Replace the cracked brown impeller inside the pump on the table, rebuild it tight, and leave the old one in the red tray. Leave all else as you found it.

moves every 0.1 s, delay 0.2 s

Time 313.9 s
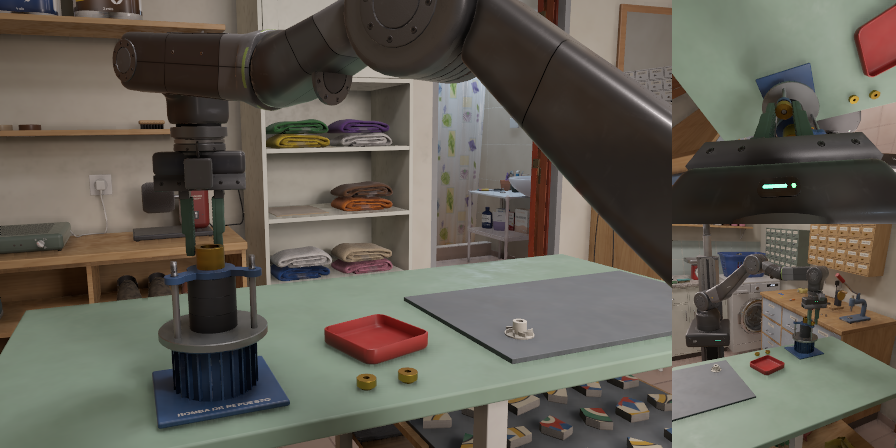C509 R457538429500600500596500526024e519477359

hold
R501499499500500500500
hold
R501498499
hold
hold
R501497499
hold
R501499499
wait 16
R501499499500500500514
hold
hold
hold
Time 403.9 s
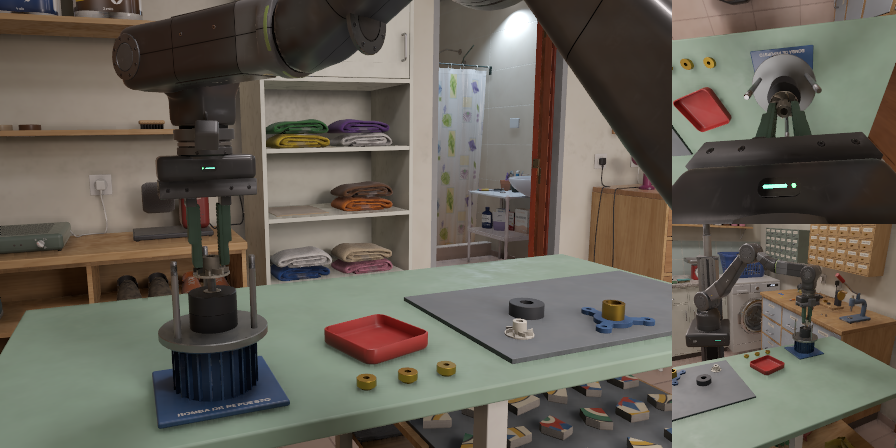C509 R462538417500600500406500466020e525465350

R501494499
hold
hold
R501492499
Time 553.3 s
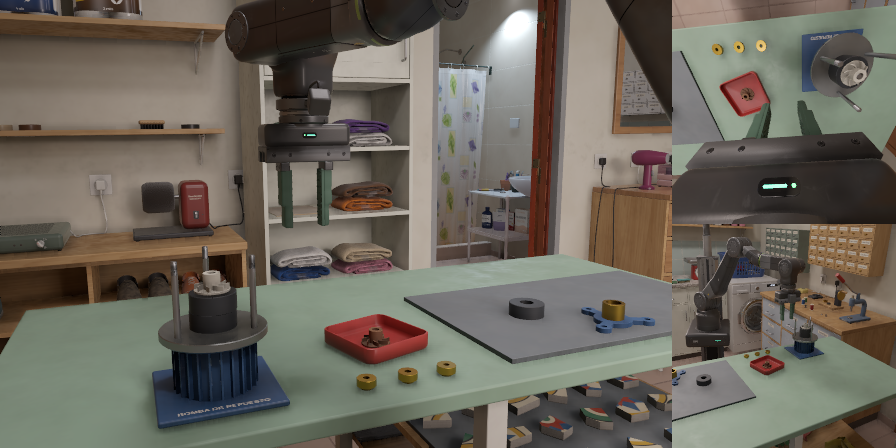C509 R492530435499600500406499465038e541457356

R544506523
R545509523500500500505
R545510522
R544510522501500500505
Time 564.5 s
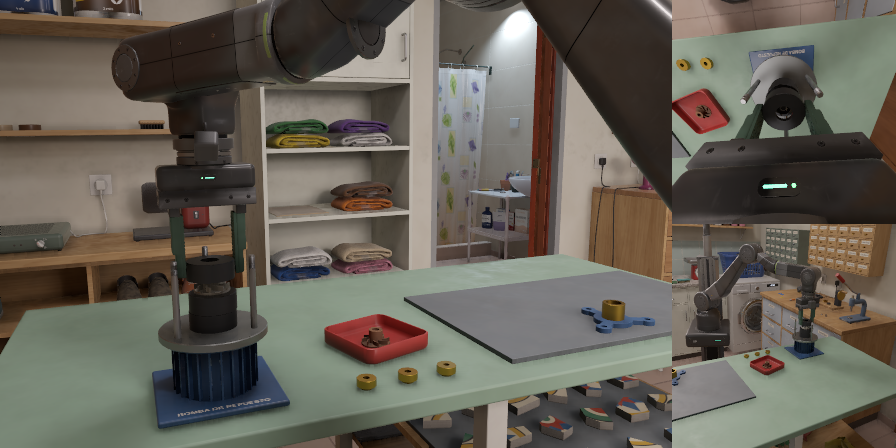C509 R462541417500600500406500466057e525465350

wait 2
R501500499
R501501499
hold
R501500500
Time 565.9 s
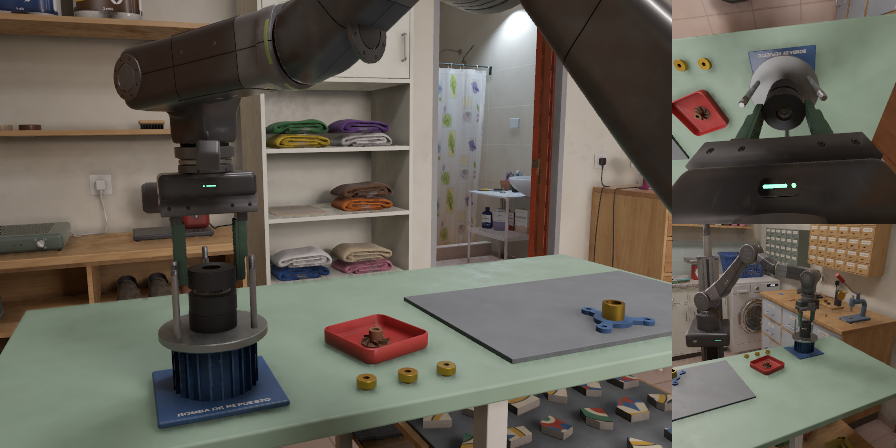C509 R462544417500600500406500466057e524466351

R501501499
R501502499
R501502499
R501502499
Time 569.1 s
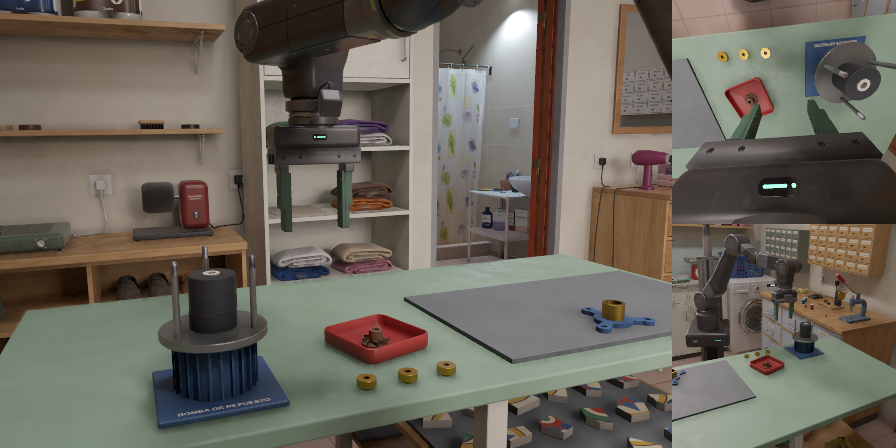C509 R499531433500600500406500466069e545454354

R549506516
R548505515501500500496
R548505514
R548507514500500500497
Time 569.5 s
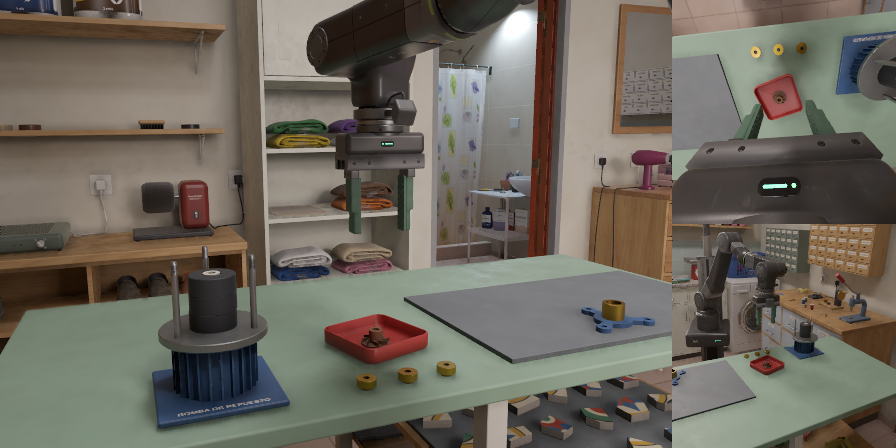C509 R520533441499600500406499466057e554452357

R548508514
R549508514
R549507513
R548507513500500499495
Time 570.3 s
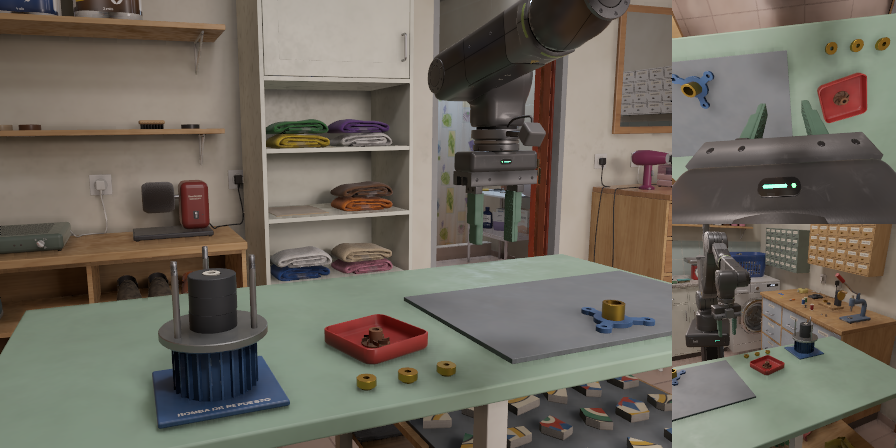C509 R563541454500600499406499466049e571453367

R548508514
R548509513
R548509513
R548509514
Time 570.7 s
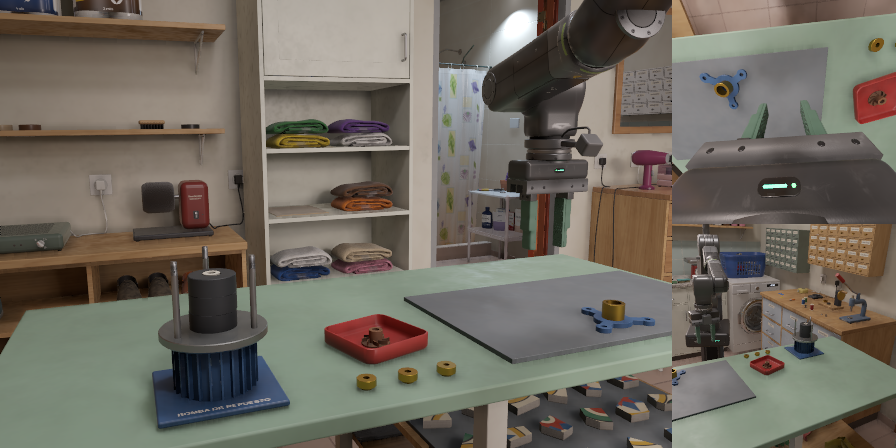C509 R582544460499600500406499466046e577455371

R548509514
R546511512
R536519510
R525528508
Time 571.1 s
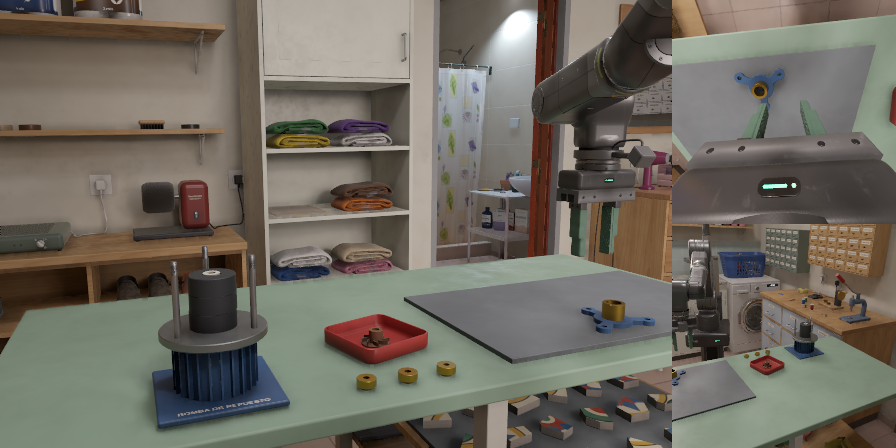C509 R606549468499600500406499466046e589463380

R513530504
R506527501
R501519500
R500512500
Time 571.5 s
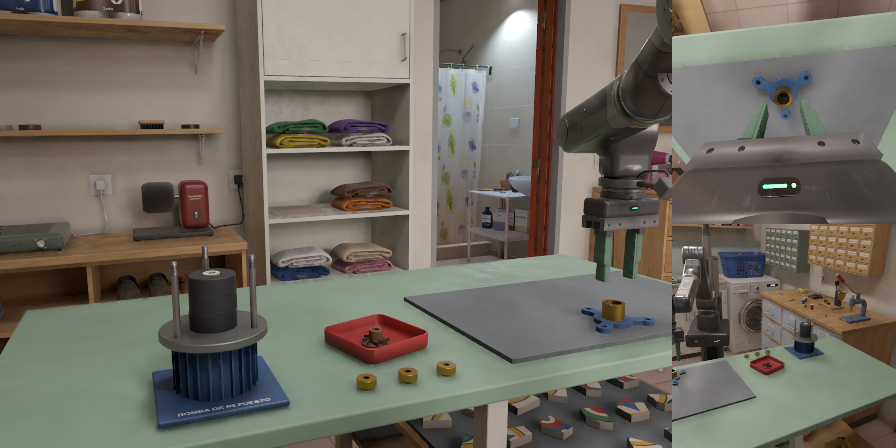C509 R613561470499600500406499466046e592468385

R500506499
R500502499
hold
hold
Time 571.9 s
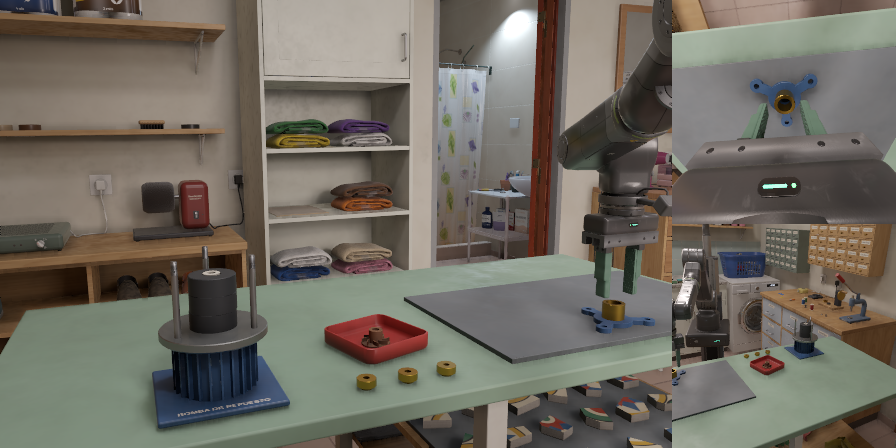C509 R613566470500600500406500466046e593470387

hold
hold
R498499499
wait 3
R500505499500500500503
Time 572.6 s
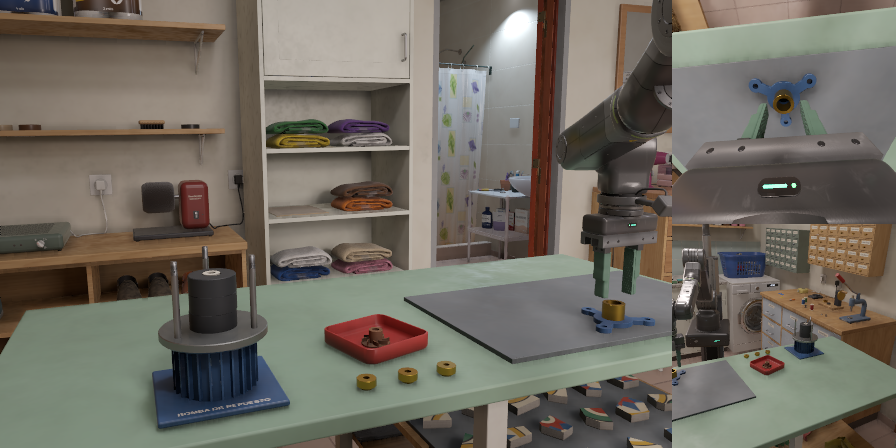C509 R613566470500600500406500466046e592470387

R500511499
R499513500
R499512500500500500494
R500512500
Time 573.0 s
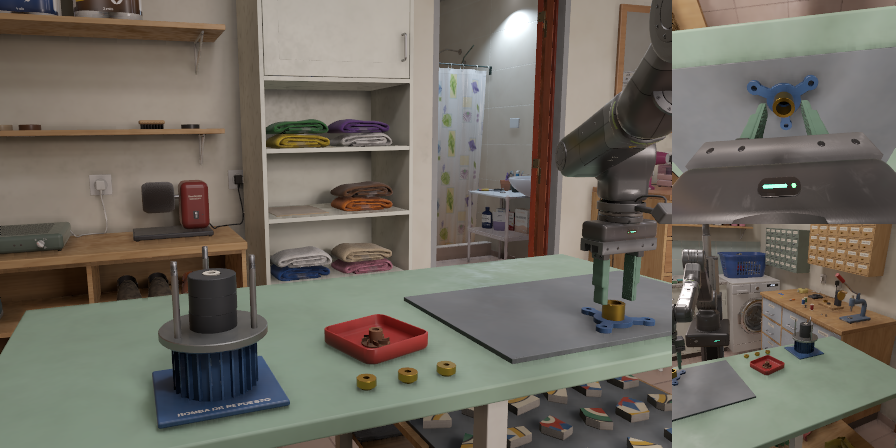C509 R613570471500600500406500466049e592472389

R500511500
R500506499500500500504
hold
hold
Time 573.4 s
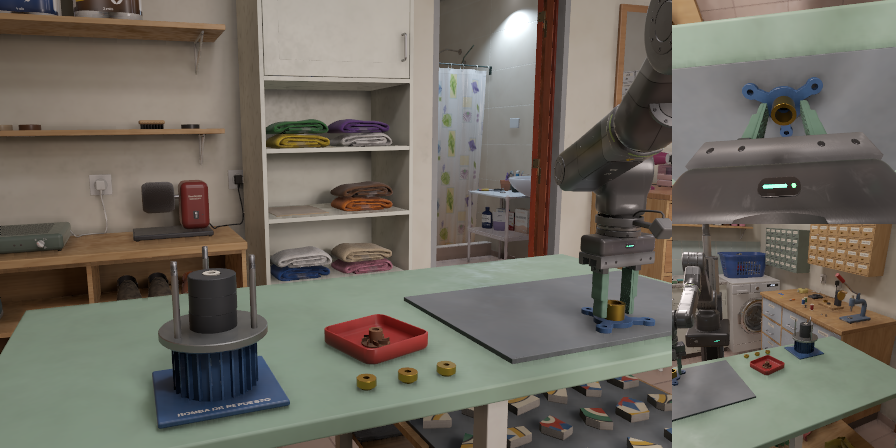C509 R613575471500600500406499466043e592474390

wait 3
R500499500500500500460
R500499500500500500460
R500499499500500500460
hold
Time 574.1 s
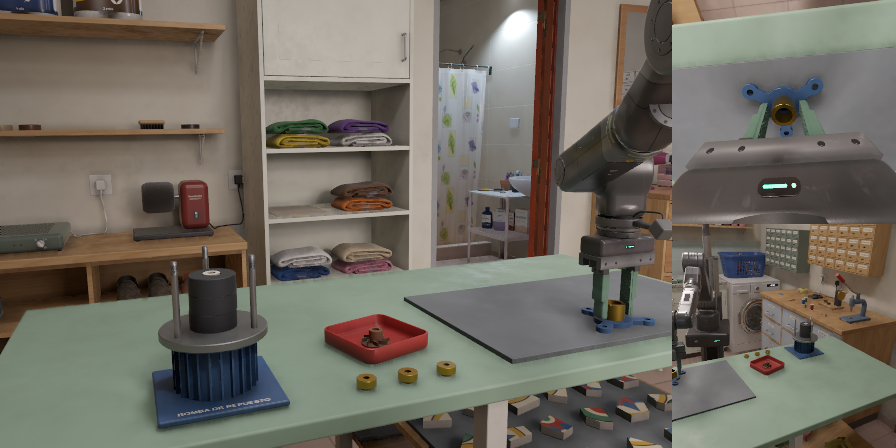C509 R613574471500600500406499466043e592474390

R500499499500500500460
R499499499500500500490
R500499499500500500490
R500499499500500500490
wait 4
R499495499
R499489499
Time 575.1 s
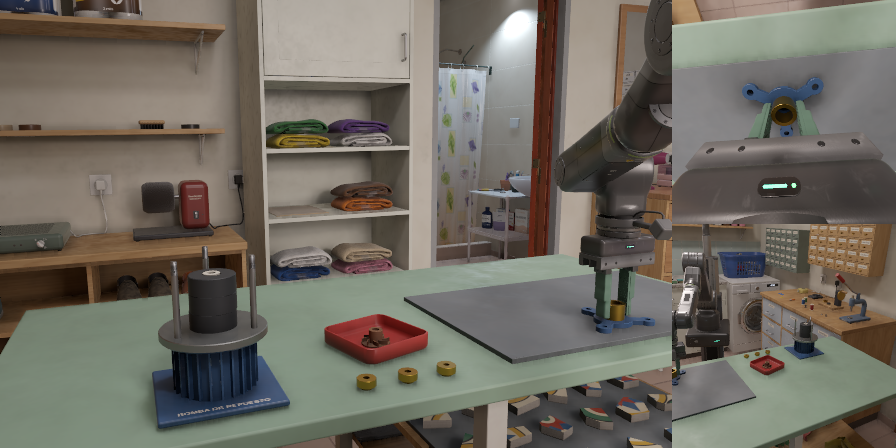C509 R613574471500600499406499466034e592474390

R499480499
R499474498
R497469498
R494465498
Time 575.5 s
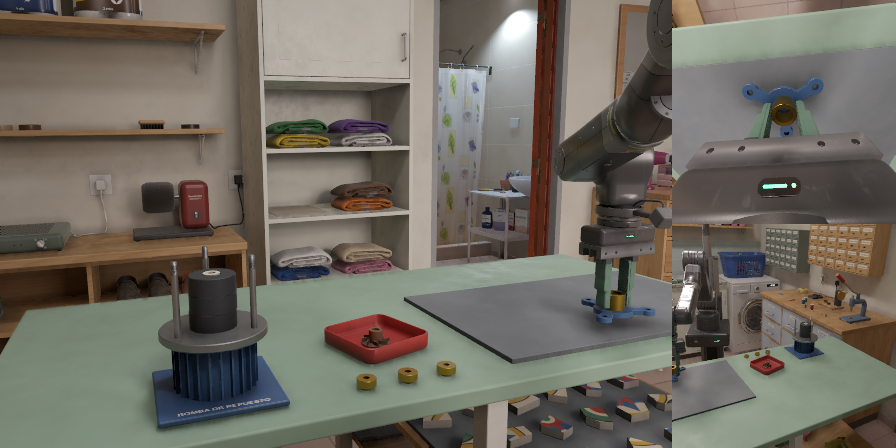C509 R612567471500600500406499466034e592471388

R488467496
R481473493
R474481491
R470485490
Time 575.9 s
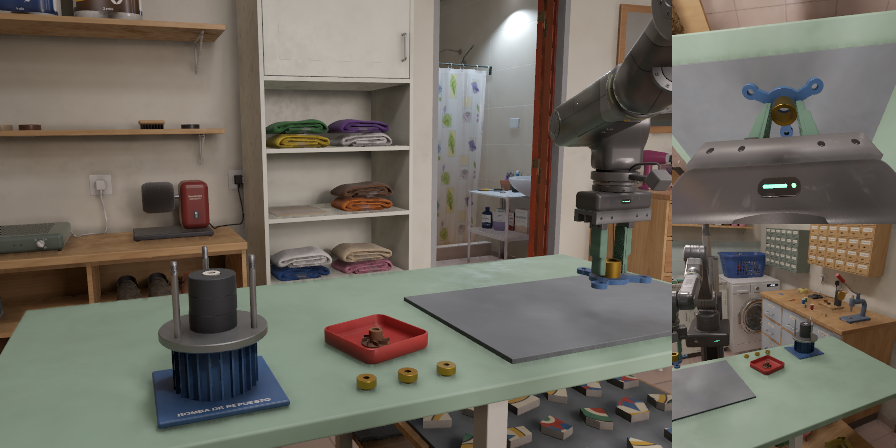C509 R608555470500600500406499466034e591467384

R469488490
R468489491
R468490492
R468491492
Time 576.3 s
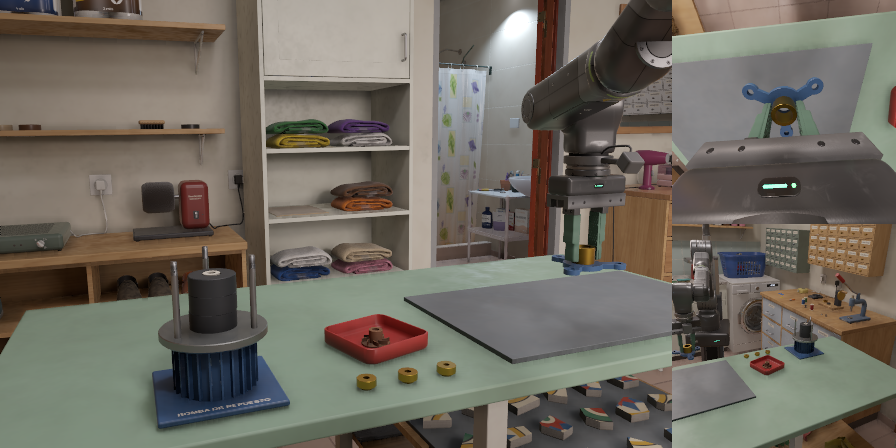C509 R595549466500600500406500466034e585461379

R468491491
R468490491
R468489491
R467489490
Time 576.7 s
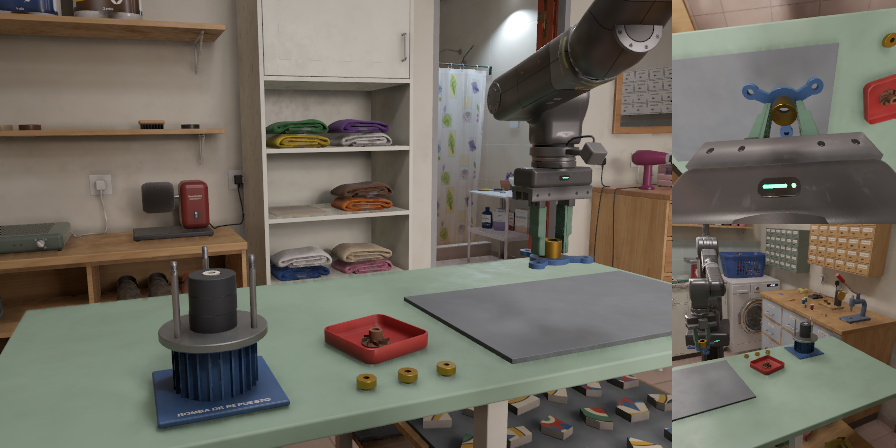C509 R581546462500600500406500466034e578458375

R467489489
R467489489
R467489490
R468489491
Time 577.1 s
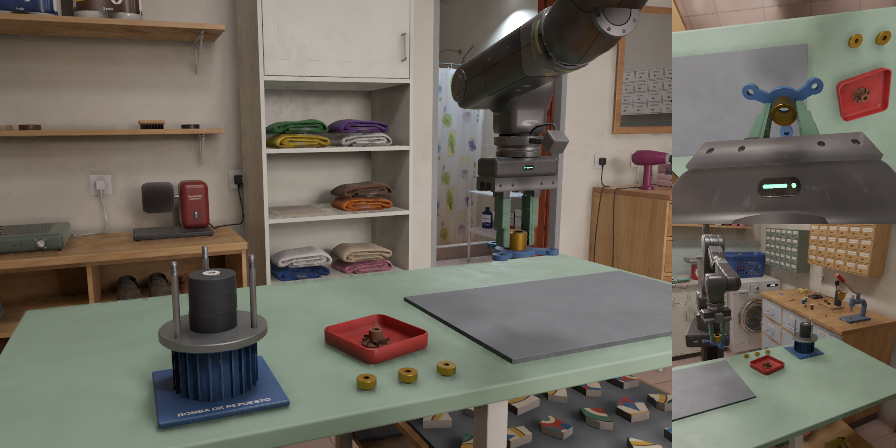C509 R564541457500600500406500466034e571455369

R469489490
R469489490
R469489490
R468489490
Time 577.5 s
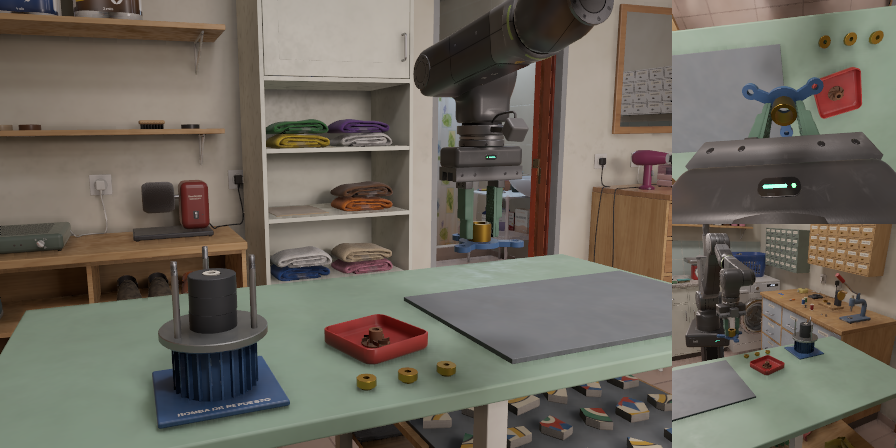C509 R549537453500600500406500466034e565453365

R467489489
R467489489
R468489489
R469489490
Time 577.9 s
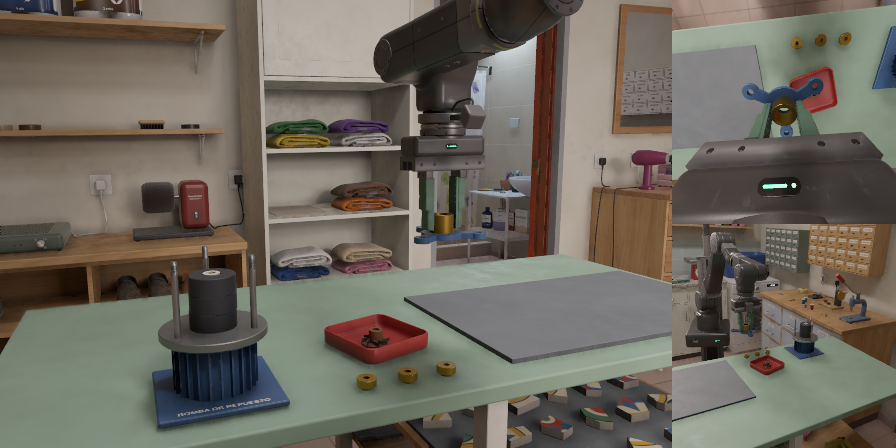C509 R534533449500600500406500466034e559453362

R469489491
R469490491
R469490491
R469490489
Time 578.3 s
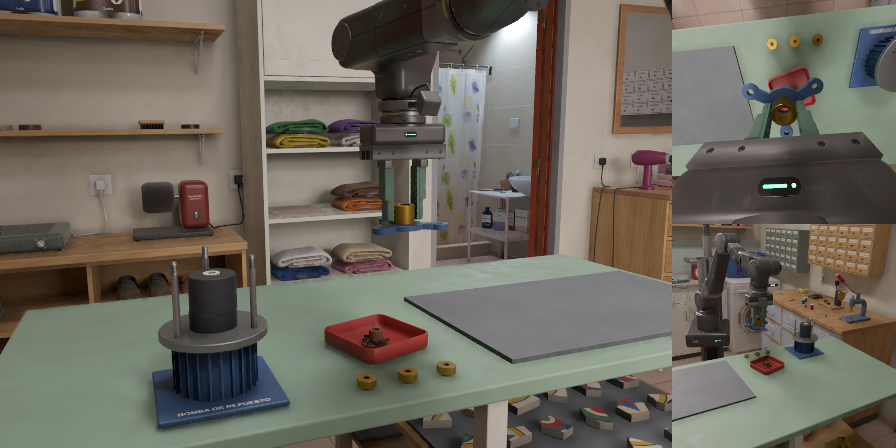C509 R520529445500600500406500466034e553454360

R468491487
R467491486
R468493486
R469494485
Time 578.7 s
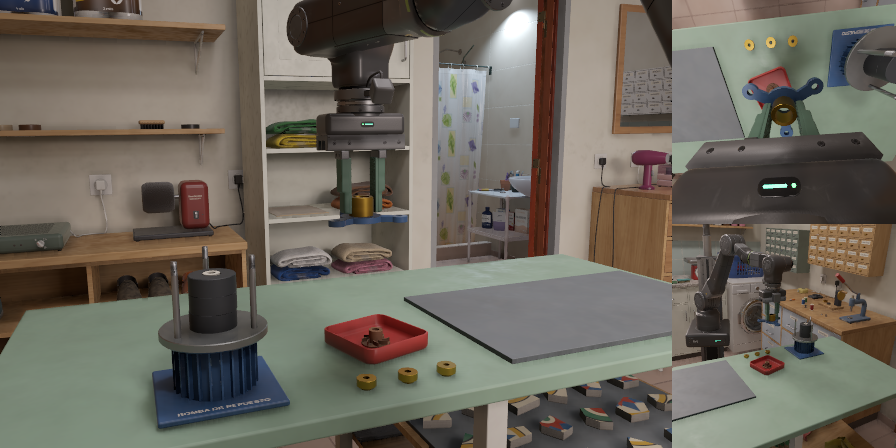C509 R505526440500600499406500466034e547455358

R470496484
R471497483
R471498482
R470497482
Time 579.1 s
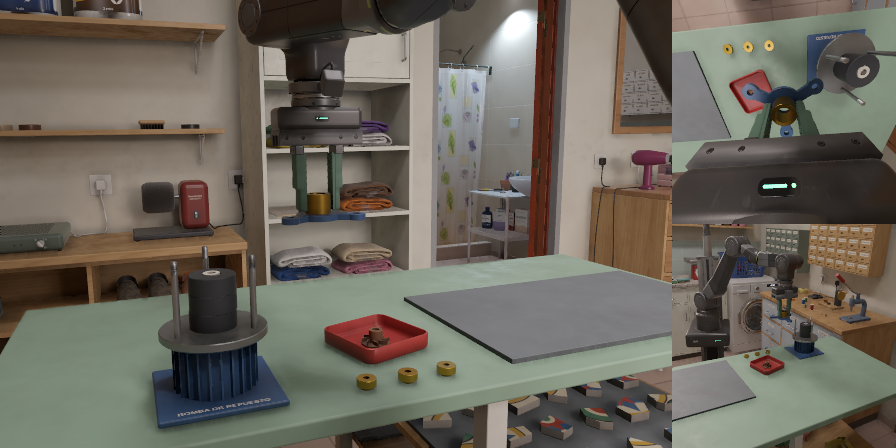C509 R491525433500600499406500466034e541457355

R471498483
R471499482
R471498482
R471497482501500500500
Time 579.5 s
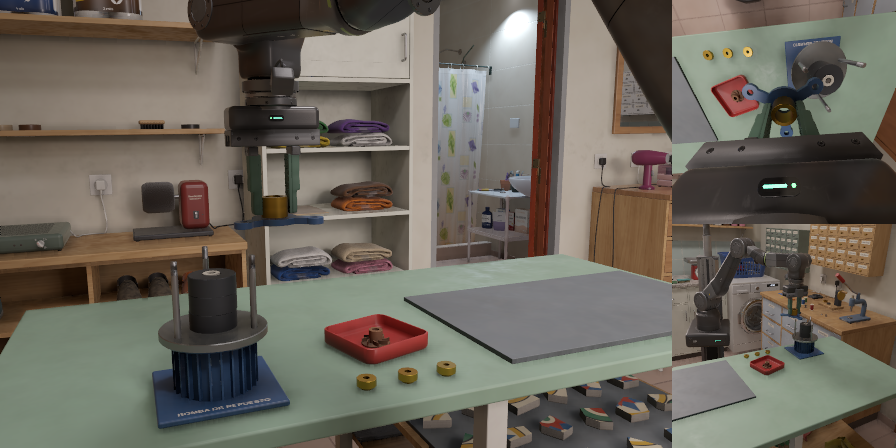C509 R477525426500600499406500466034e534459353

R472499483
R475501485
R483506489
R491510493
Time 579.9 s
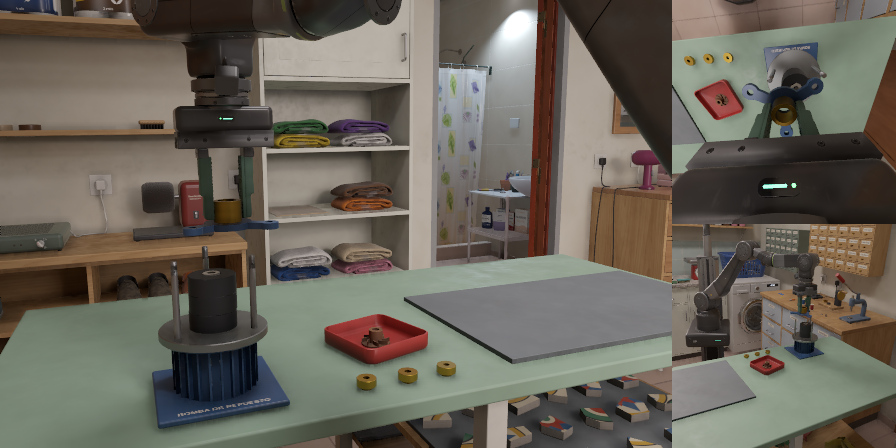C509 R464525418500600500406500466034e527463350

R497509496
R500506498
hold
hold
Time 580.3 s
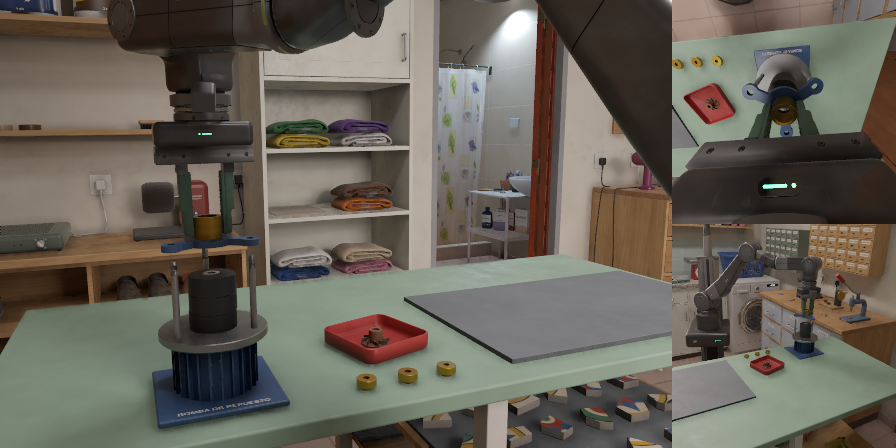C509 R461530417500600500406500466034e526464350

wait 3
R502498499
R503498499
hold
hold
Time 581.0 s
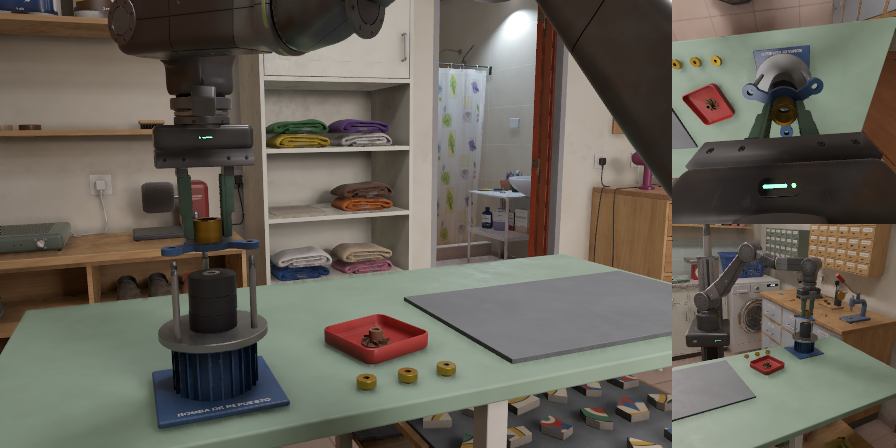C509 R462530417500600500406500466034e526464350

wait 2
R501499498
R501500498
hold
R501500499
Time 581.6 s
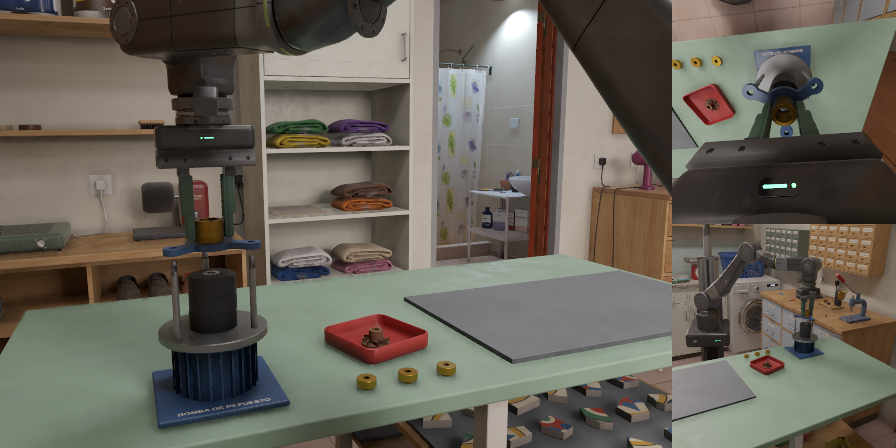C509 R462530417500600500406500466034e526463350

R501501499
R501502499
R501502499
R501502499
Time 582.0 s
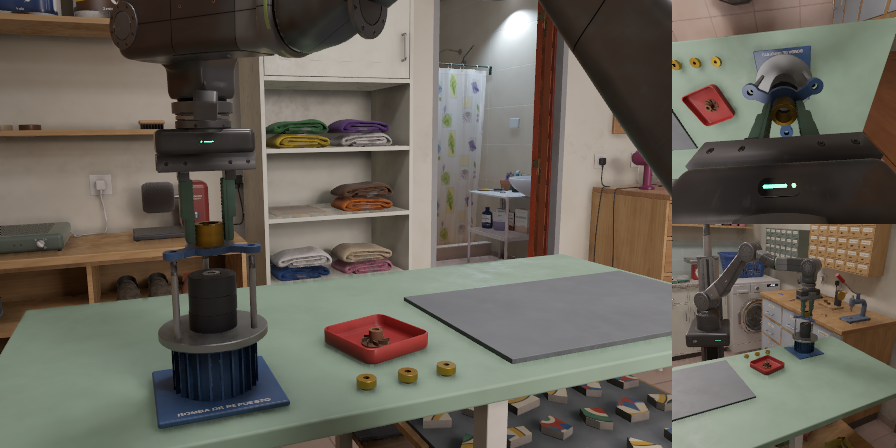C509 R462531417500600500406500466034e526464350

R501501499
R501501499
R501501498
R502502498
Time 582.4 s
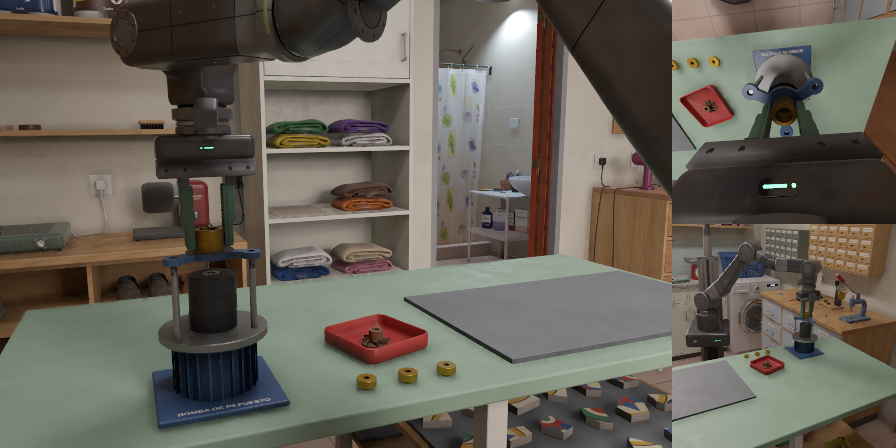C509 R462533417500600500406500466034e526464350

R502501499
R501501499
R501501499
R501502499
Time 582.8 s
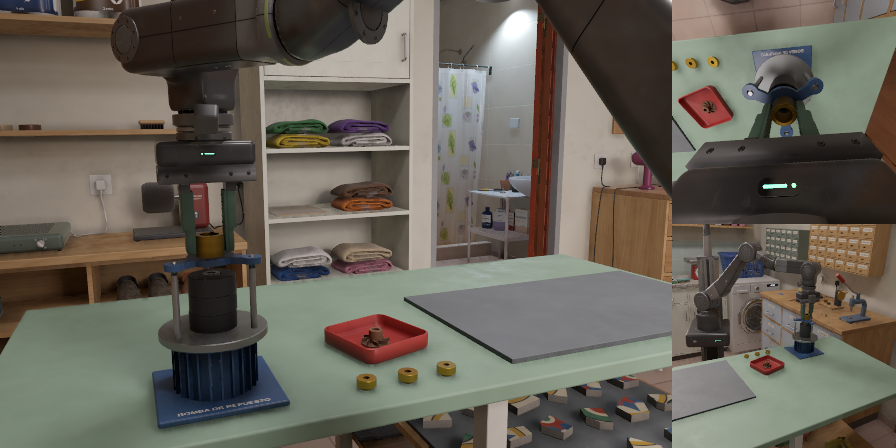C509 R462535417500600500406500466034e526464350

R501502499
R501502499
R502502499
R502502499
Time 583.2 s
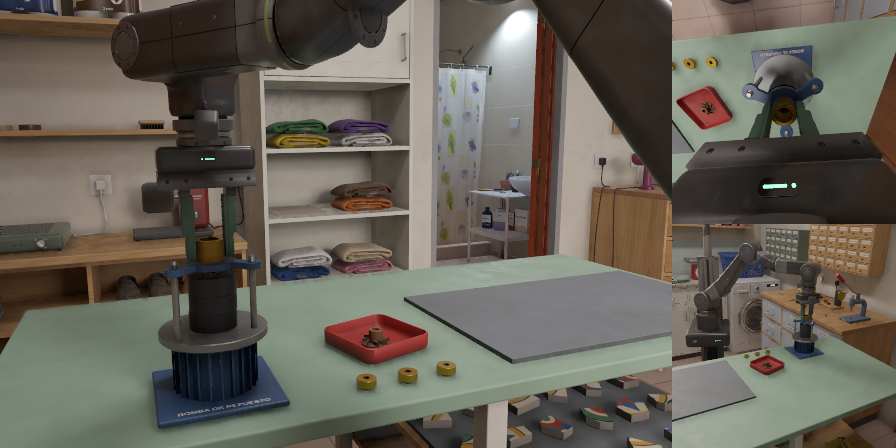C509 R462536417500600500406500466034e525464350

R501501499
R501501499
R501502499
R501502499
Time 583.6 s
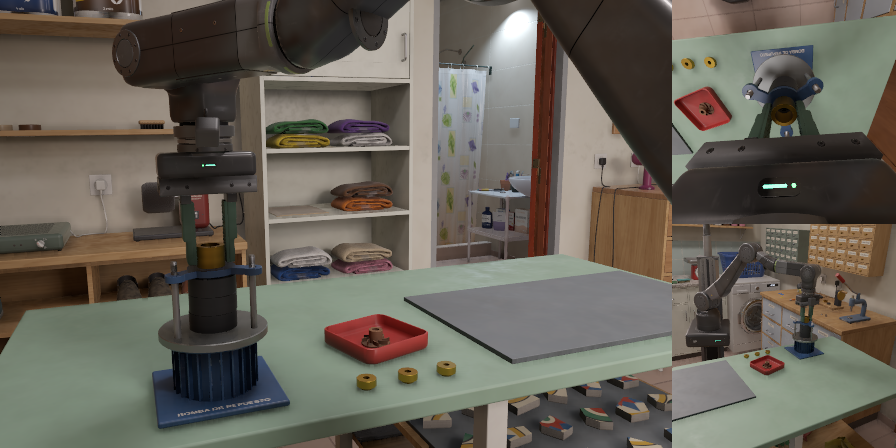C509 R462538417500600500406500466034e525464350

R501498499
hold
hold
hold
hold
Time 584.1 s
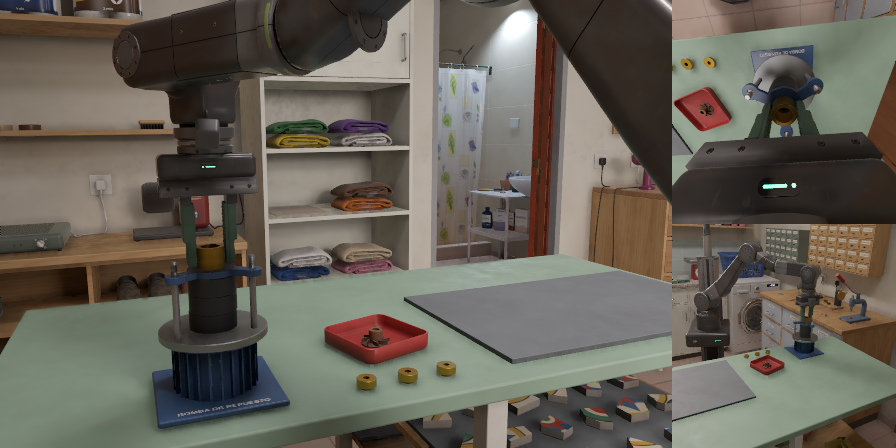C509 R462538417500600500406500466034e525464350

hold
R501498499500500500514
R501499499500500500512
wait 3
R501495499
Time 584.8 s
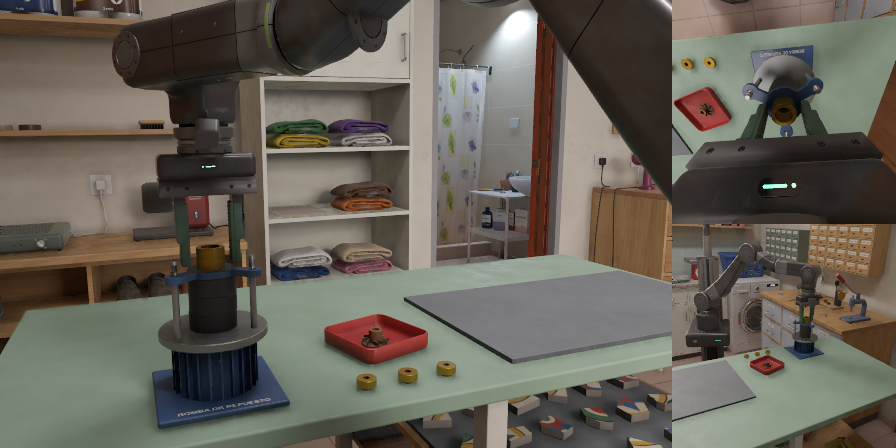C509 R462538417500600500406500466046e525465350

R501488499
R504479499
R509472500
R521476500
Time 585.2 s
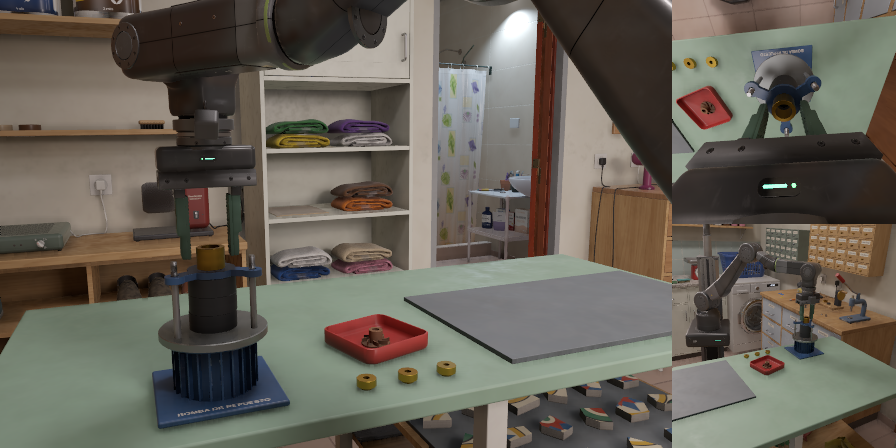C509 R462533417500600500406500466046e526464350

R537489499
R548496499
R551498499500500500503
R550500499
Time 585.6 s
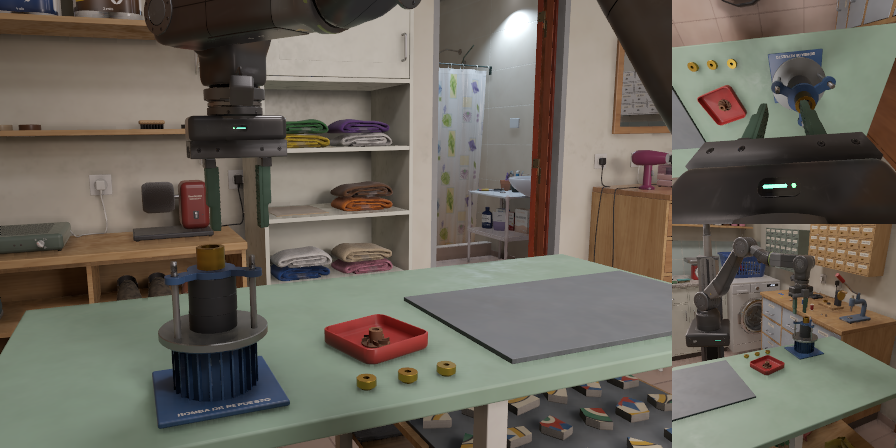C509 R477527417500600500406500466046e536455347

R550502500500500500497
R548508500
R544517500500500499493
R533528499
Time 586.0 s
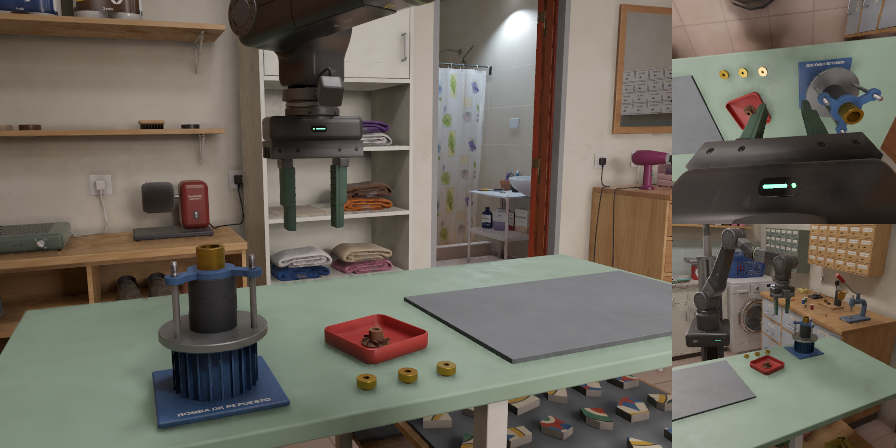C509 R499529418499600500406499466042e549446343

R520539499
R511546499500500500500
R505549499
R502547499
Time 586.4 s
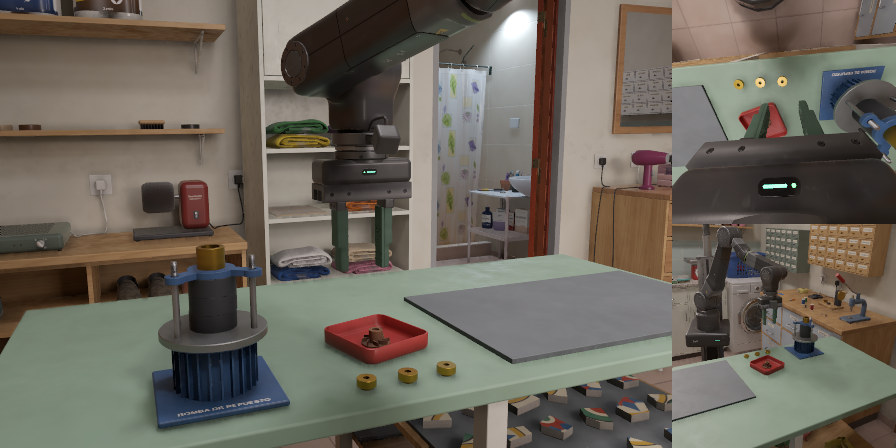C509 R508543418500600500406500466042e552446344

R502544499
R502537499
R502529499
R502520499
